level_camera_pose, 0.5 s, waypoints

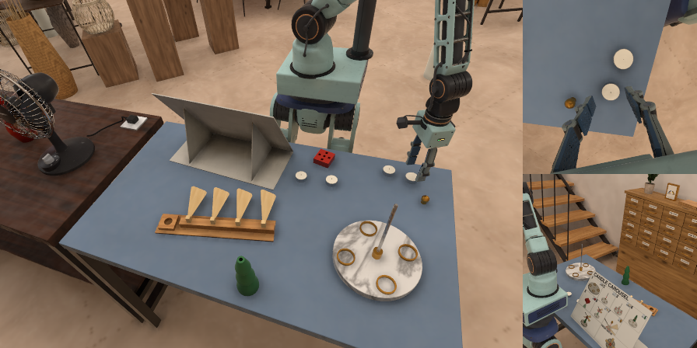R 416 709 653, 0 100 0, -7 0 100, 60. Base. Camera 771, -6 73 68, 100 9 0
R604677413500600500493500600060 B500500500

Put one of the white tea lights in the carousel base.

R604682414500600500493500600060
